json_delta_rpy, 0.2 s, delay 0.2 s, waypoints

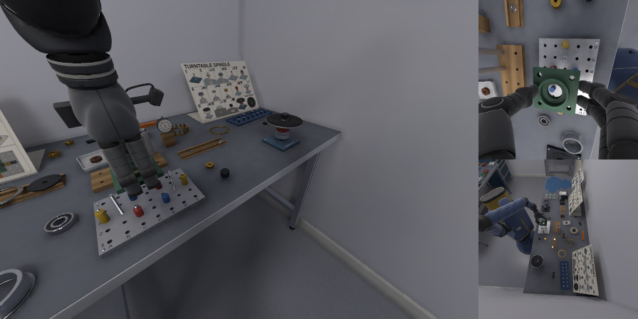R 416 196 112, 19 12 -97, -78 -58 -22, 68, tips 0 -46 176, 15 44 178, -15 45 178. Base. Head -3 34. Camera 142 -6 316, 83 -4 -56, -5 -100 0

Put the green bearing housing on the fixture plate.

{"arm": {"position": {"x": -0.7, "y": -1.5, "z": -38.1}, "rotation": {"roll": 1.1, "pitch": 0.1, "yaw": 0.2}, "grip": 0.35, "thumb": {"thumb_x": 0.0, "thumb_y": 21.3, "thumb_z": -4.1}, "index": {"index_x": 0.0, "index_y": -17.8, "index_z": -3.0}, "middle": {"middle_x": 0.0, "middle_y": -17.1, "middle_z": -3.1}}, "base": {"forward": -0.1, "left": 0.4, "turn_left": 0.0}}
